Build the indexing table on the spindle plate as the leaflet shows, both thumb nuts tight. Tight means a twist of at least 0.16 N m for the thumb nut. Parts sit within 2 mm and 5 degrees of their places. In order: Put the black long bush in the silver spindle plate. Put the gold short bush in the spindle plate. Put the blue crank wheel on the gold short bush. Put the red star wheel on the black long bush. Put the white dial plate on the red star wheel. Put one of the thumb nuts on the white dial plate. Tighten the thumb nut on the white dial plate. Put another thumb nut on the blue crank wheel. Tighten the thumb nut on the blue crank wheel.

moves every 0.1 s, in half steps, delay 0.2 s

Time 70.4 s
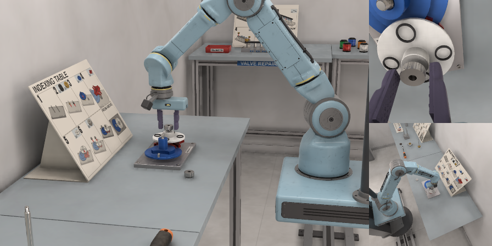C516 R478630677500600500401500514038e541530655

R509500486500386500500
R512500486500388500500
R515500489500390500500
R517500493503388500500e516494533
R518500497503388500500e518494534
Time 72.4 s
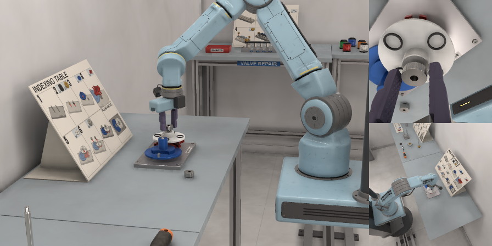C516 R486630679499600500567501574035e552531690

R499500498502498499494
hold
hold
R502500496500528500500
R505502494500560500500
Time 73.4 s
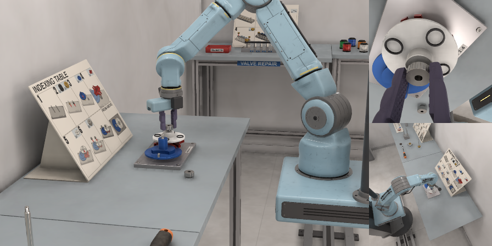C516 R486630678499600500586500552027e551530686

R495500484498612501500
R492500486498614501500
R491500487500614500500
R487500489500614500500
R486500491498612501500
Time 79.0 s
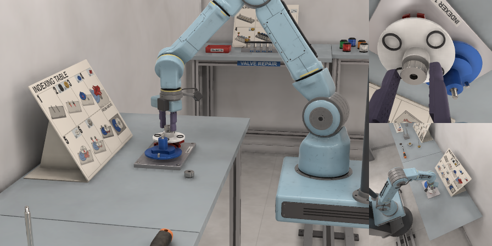C516 R486630673499600500573500432038e550527674

R502500516500394500500
R497502517500394500500
R495500516500396500500
R492500516500394500497
R491500511499408498500
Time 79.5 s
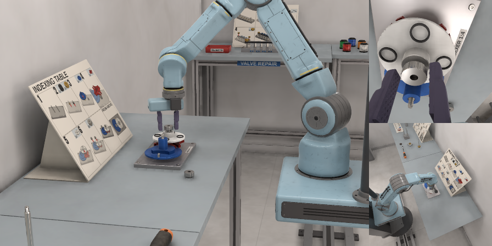C516 R487630677499600500596501526038e552529684

R489500505500428500464e496518532
R490500500500458500500
R495500496500484500500
hold
hold
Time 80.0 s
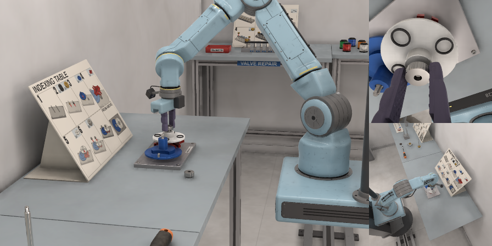C516 R485630679499600500554501584027e551533692

R502500496500530500500
R505500494500562500500
R506500491500588500500
R506500488500600500500
R503500488500608500500
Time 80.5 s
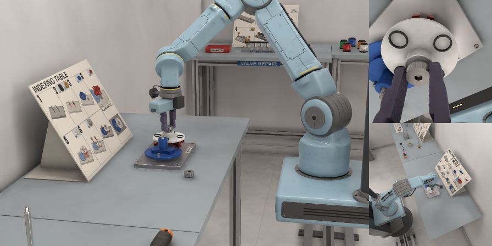C516 R485630678499600500570501571026e551531690

R502500486500610500500
R498500484500612500500
R495500486500612500500
R492500486498610501500
R489500488498612501500
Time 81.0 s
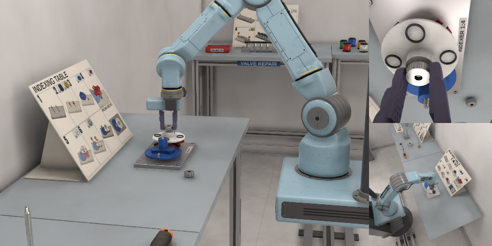C516 R486630675500600500598500479026e550528680

R487500489500612500500
R487500492500610500500
R484500495498610501500
R483500497500616500500
R484500502500616500500
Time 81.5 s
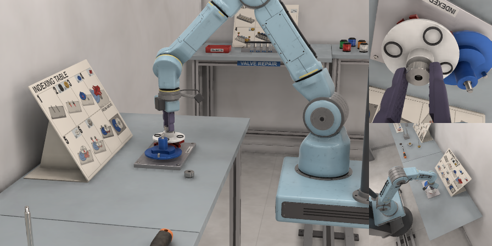C516 R484630673500600500532500405026e548527670

R484500505498618501500
R486500508500616500500
R487500509500618500500
R491500511498616501500
R492500513500616500500
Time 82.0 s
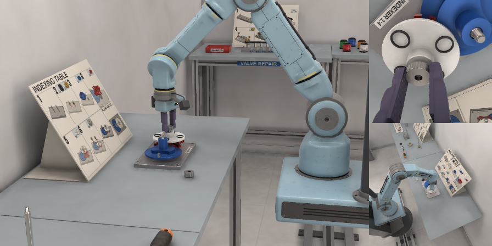C516 R481631674500600500430500428026e544528662

R495500514500616500500
R499500513500616500500
R502500513500616500500
R505500511500616500500
R507500510500616500500
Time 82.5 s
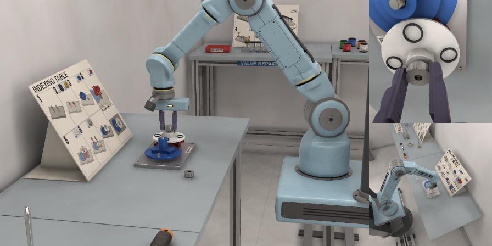C516 R480631677500600500405500530027e541529654

R510500507498618501500
R511500505497618500500e496504471
R513500501499616498500
R512500499499604498500
R508500497497582500500
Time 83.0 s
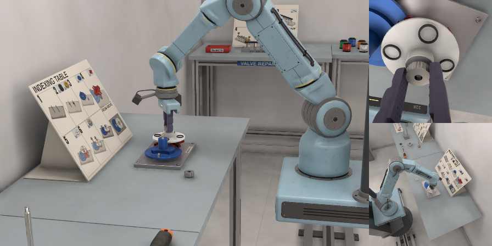C516 R482631679499600500482500598026e539531645

R505500496498560501500
R505500496500544500500
R503500498500532500500
R500500497499518498500
R500500497499510498500
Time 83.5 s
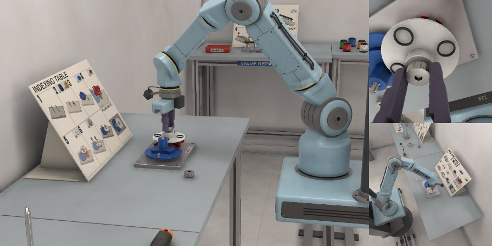C516 R485631679499600501550500587027e538532638

R500500497498508501500
R500500497498508501500
R500500497500508500500
hold
hold
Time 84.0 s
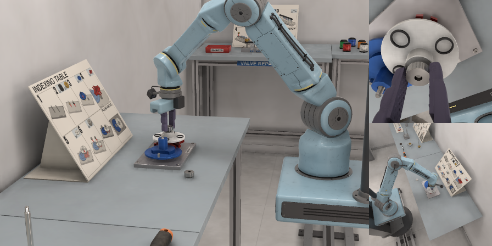C516 R485631679499600500559500581027e538533636

R500500500500500500500
hold
hold
hold
R500500500500500500515
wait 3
